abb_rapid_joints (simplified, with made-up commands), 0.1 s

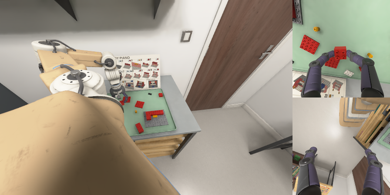R joints 150 27 -104 113 -83 54 83, 283 -200 419, 0 0 -100, 0 100 0, 126, tips 0 -74 146, 0 74 147. L joints 83 108 -101 119 -72 -7 88, 152 552 91, 1 1 -100, -98 19 -1, 26, tips 0 19 147, 0 -23 148. Torso joints 562. Base. Head 58 46. Camera 59 70 612, 37 59 -72, 84 -54 0
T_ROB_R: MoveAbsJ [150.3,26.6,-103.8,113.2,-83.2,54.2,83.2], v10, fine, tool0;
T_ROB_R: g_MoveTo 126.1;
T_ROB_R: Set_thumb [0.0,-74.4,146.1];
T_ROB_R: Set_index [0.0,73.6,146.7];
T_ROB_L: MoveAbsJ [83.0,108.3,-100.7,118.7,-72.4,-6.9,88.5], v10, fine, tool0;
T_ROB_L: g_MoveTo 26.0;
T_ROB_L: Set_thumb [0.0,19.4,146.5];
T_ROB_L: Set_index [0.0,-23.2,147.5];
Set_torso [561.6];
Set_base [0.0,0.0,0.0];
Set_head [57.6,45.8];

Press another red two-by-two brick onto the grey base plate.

T_ROB_R: MoveAbsJ [150.3,26.7,-103.8,113.2,-83.2,54.3,83.2], v10, fine, tool0;
T_ROB_L: MoveAbsJ [83.0,99.2,-98.6,123.3,-74.8,-8.3,100.3], v400, fine, tool0;
T_ROB_L: g_MoveTo 10.4;
T_ROB_L: Set_thumb [0.0,8.8,143.1];
T_ROB_L: Set_index [0.0,-5.9,142.3];
